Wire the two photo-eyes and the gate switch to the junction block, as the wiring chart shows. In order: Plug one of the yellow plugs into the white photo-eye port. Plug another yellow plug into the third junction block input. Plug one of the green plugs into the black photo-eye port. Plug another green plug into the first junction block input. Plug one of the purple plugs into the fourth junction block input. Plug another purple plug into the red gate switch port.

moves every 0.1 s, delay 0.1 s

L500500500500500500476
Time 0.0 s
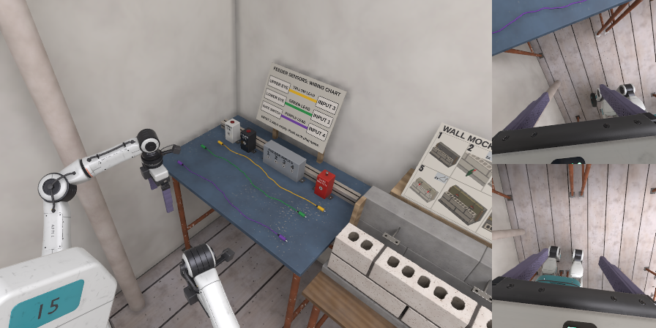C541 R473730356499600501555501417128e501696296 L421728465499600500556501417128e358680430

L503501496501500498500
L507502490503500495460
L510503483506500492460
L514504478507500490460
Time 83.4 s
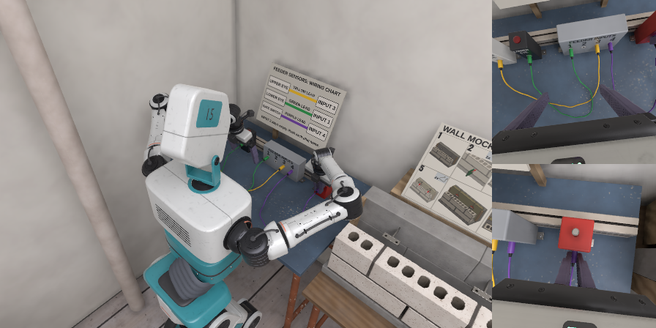C541 R582769516512595528570512430013e577690425 L498743548520596521571501429128e413682552

R500500500
R499500499
R498500498
hold
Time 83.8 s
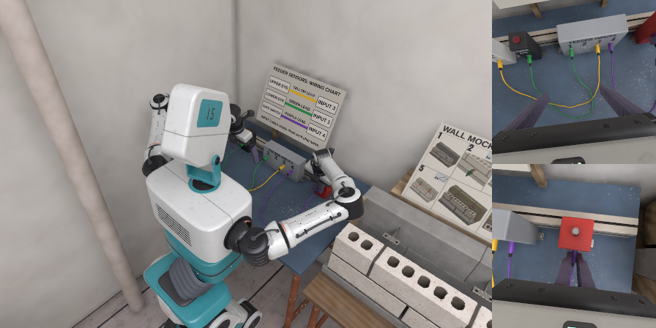C541 R582770516513595529570512430013e577689424 L498743548519596521571501429128e413682552

hold
R498500498499500500521
hold
hold
hold
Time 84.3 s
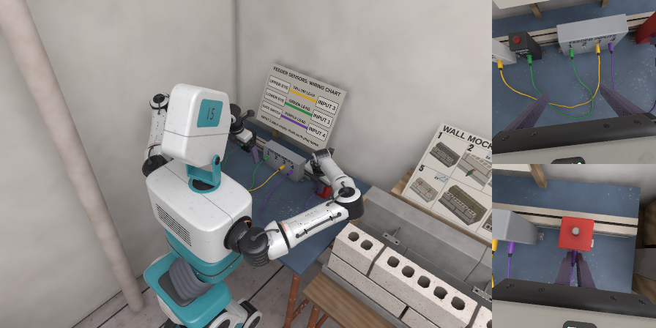C541 R582770516514595529570512430013e577689424 L498743548519596521571501429128e413682552

hold
hold
hold
hold
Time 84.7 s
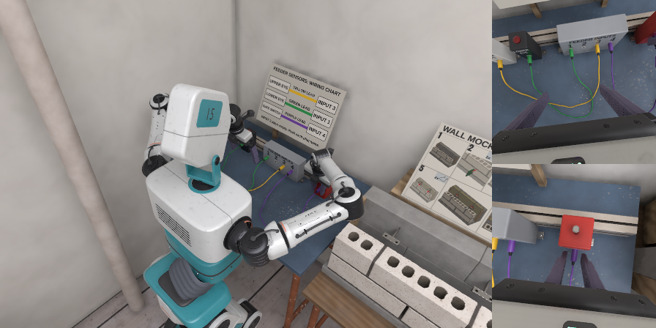C541 R581769515513595529570511430034e577689424 L498743548520596521571501429128e413682552

R499490498
R498479496
R496473493
R494472490500500500504
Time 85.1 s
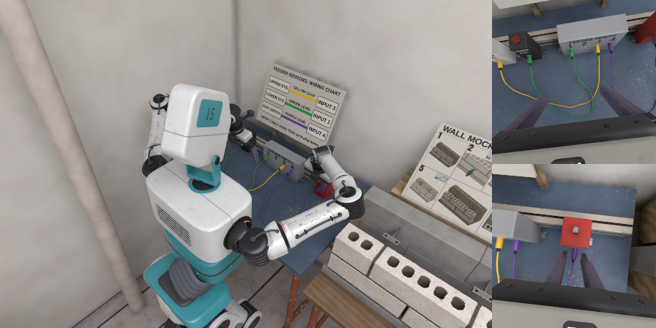C541 R580764514513595529570511430034e577687423 L498743548520596521571501429128e413682552

R491473487499500499500e498482489
R488476484498500499527
R484478482497500498500
R481480480497499498540
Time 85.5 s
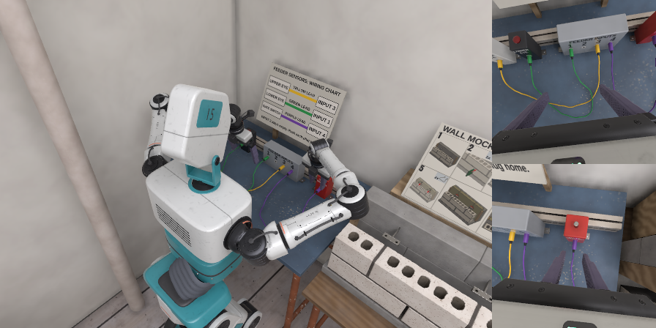C541 R576752508515595527570509429053e577680417 L498743548519596521571501429128e413682552

R477482477497500498522
R474485475498500499524
R473488475498500499500e497485488
R474492476498500499524
